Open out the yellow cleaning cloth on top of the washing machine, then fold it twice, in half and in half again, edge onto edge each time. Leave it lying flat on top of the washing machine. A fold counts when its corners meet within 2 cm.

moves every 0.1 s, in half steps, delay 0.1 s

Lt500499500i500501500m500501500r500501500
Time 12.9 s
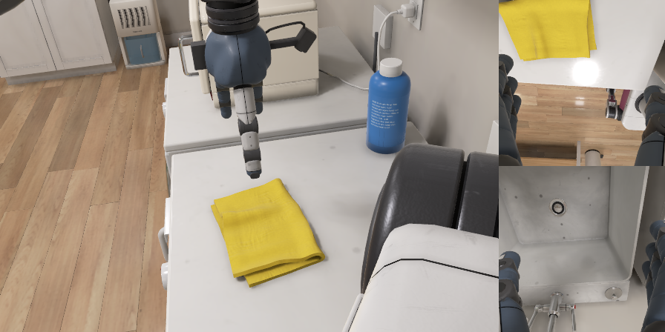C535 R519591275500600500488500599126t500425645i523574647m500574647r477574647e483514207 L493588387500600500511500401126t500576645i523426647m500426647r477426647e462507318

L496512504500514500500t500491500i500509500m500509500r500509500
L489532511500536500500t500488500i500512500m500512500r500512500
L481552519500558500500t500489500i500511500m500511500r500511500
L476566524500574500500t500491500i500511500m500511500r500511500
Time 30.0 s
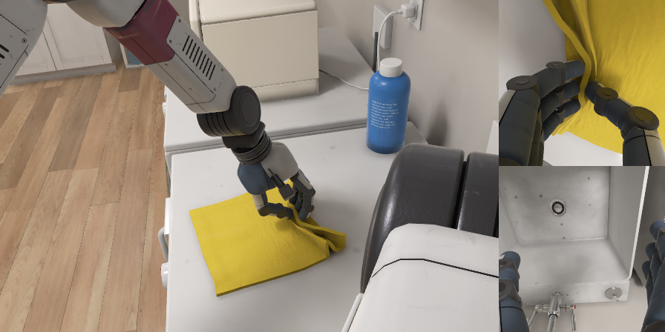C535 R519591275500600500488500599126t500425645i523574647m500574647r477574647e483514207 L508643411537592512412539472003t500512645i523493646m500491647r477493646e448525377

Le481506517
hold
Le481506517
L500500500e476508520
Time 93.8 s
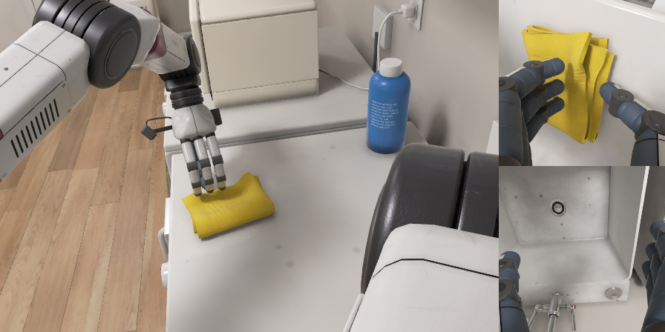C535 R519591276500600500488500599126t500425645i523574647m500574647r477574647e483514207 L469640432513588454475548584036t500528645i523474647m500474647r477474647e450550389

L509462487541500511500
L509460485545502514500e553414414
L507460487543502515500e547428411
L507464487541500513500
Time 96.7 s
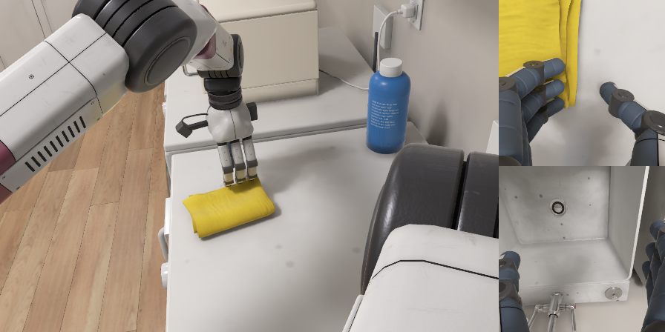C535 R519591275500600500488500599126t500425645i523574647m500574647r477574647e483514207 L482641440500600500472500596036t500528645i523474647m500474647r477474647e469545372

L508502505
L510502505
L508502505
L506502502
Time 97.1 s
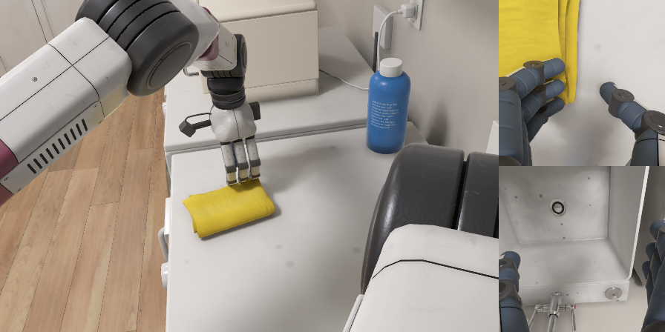C535 R519591275500600500488500599126t500425645i523574647m500574647r477574647e483514207 L484642441500600500472500596036t500528645i523474647m500474647r477474647e469547372

Le496498504
L500500500
hold
L498496500t500496500i500504500m500504500r500504500
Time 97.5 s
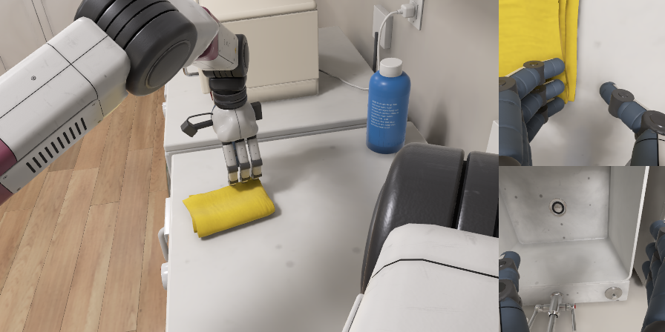C535 R519591275500600500488500599126t500425645i523574647m500574647r477574647e483514207 L484642441500600500472500596036t500528645i523474647m500474647r477474647e468547373

L498482500t500496499i500502500m500502500r500502500
L494468496t500496500i500503500m500503500r500503500
L476472478498498500500t500496499
L455486460494498500500t500499500i500501500m500501500r500501500
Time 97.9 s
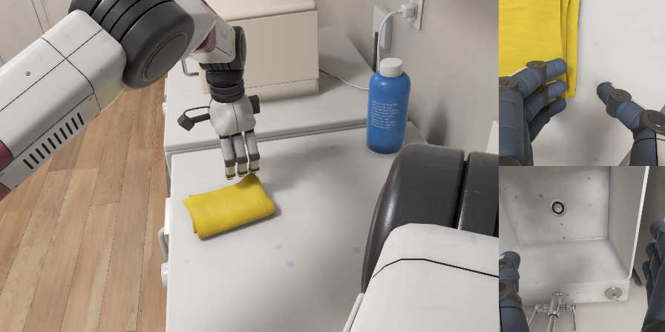C535 R519591275500600500488500599126t500425645i523574647m500574647r477574647e483514207 L482637439500600500471500596029t500524645i523477647m500477647r477477647e468542371

L443498453492496499500i500501500m500501500r500501500
L442502451492496497500e481456490
L449510456e483464493
L459518465496498500500e484478501
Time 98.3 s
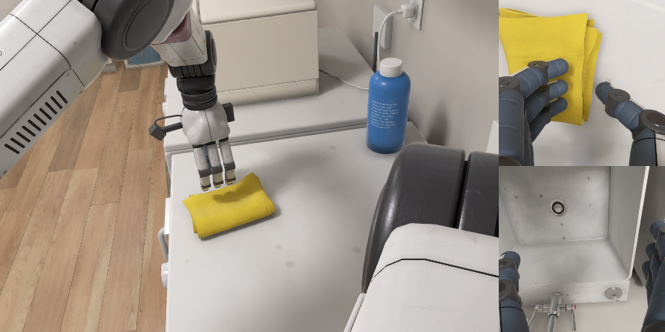C535 R519591275500600500488500599126t500425645i523574647m500574647r477574647e483514207 L470637430502600495469505595028t500523645i523478647m500478647r477478647e464533368

L475524480
L490526493
L498526500
L500522500
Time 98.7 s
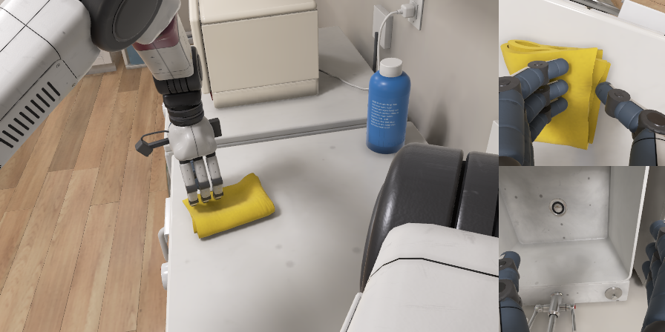C535 R519591275500600500488500599126t500425645i523574647m500574647r477574647e483514207 L467643427502600494468506595028t500524645i523478647m500478647r477478647e464533370

L500512500
L500504500
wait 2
L502502494498500500500t500495500i500505500m500505500r500505500
L503500490496500500500
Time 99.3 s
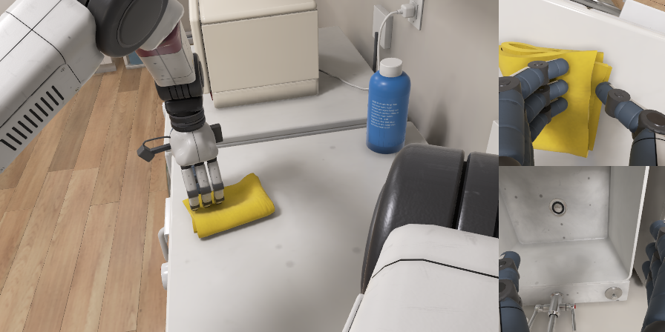C535 R519591275500600500488500599126t500425645i523574647m500574647r477574647e483514207 L467644427502600494468506595028t500523645i523478647m500478647r477478647e464534370

L503500488500500500500i500505500m500505500r500505500
L503498490506500502500t500495500i500505500m500505500r500505500
L505498492512500503500t500495500i500505500m500505500r500505500
L504498494514500503500t500495500i500505500m500505500r500505500
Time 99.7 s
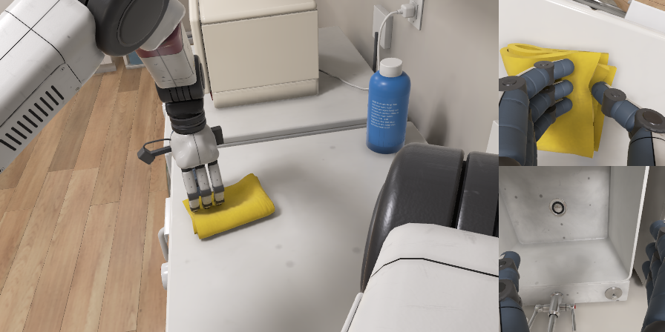C535 R519591275500600500488500599126t500425645i523574647m500574647r477574647e483514207 L468644425501600496468504595016t500518645i523485647m500485647r477485647e466533367

L502500496508500503500t500495500i500505500m500505500r500504500
L500498498t500499500i500501500m500501500r500501500
L500488500t500494498i500503499m500503499r500503499
L500476502t500490496i500505498m500506498r500505498
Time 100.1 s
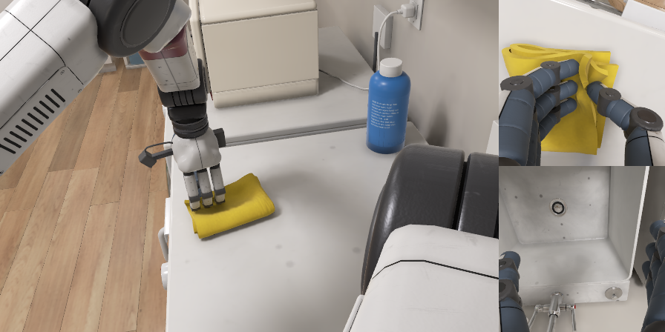C535 R519591275500600500488500599126t500425645i523574647m500574647r477574647e483514207 L468643424500600500468499595009t500514645i523489647m500488647r477489647e467532364

L503478508500506500500t500489496r500506498
L507488513500510500500i500504499
L505504512500508500500m500506498
L504514506t500495498m500506498
